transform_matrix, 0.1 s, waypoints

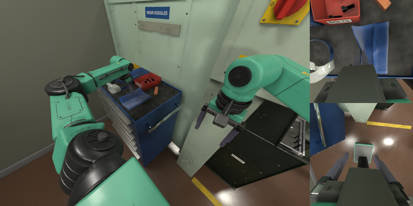R 382 78 175, 0 0 -100, 0 -100 0, 80. L 393 622 63, 24 8 -97, 4 -100 -7, 2. Camera 109 65 501, 50 54 -68, 74 -68 0
right matrix: 1.000 -0.001 -0.002 0.382 -0.001 -1.000 -0.003 0.078 -0.002 0.003 -1.000 0.175; gripper: 0.080
left matrix: 0.970 0.040 0.238 0.393 0.022 -0.997 0.077 0.622 0.241 -0.070 -0.968 0.063; gripper: 0.002

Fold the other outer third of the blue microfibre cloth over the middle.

right matrix: 1.000 -0.001 -0.001 0.383 -0.001 -1.000 -0.002 0.078 -0.001 0.002 -1.000 0.174
left matrix: 0.971 0.038 0.236 0.394 0.020 -0.997 0.078 0.590 0.238 -0.071 -0.969 0.074; gripper: 0.000
